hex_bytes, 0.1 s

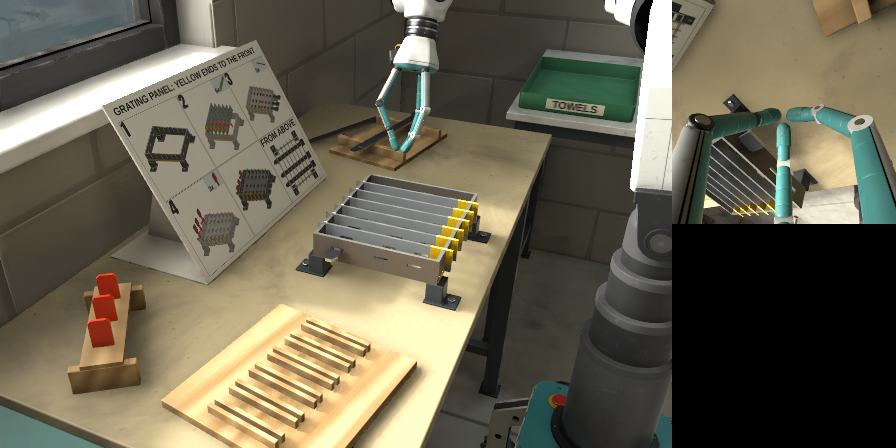R 128 481 1154, -15 92 -35, 99 13 -8, 7, tips 0 -10 200, 9 5 200, -8 5 200. Base. Camera 569, 0 49 87, 100 0 0

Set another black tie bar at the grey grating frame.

8DF7CF7917F586A8ACE5C8007B48048398248017CA821802800800800
